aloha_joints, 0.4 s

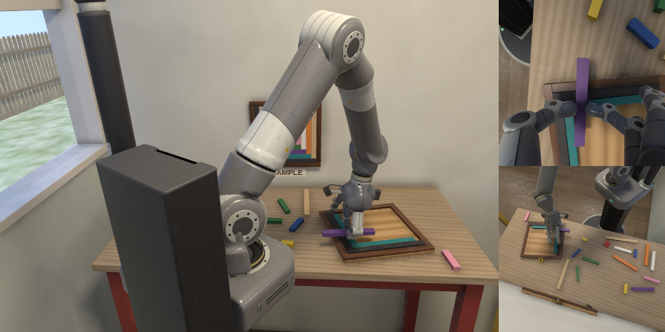R joints 25 33 19 117 -14 41 -57, 516 -27 913, -5 15 -99, 76 65 6, 12, tips 0 -20 158, 30 105 171, 0 16 160, -30 105 170. Torso joints 805. Base. Camera -383 -481 1573, 66 63 -40, 67 -74 -6
[0.433, 0.574, 0.338, 2.044, -0.251, 0.720, -0.988, 0.08, 0.000, -0.020, 0.158, 0.030, 0.105, 0.171, 0.000, 0.016, 0.160, -0.030, 0.105, 0.170, 0.805, 0.000, 0.000, 0.000]

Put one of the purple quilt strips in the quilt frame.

[0.471, 0.717, 0.314, 1.780, -0.358, 0.889, -1.174, 0.00, 0.000, -0.019, 0.157, 0.030, 0.105, 0.170, 0.000, 0.012, 0.158, -0.030, 0.106, 0.170, 0.805, 0.000, 0.000, 0.000]
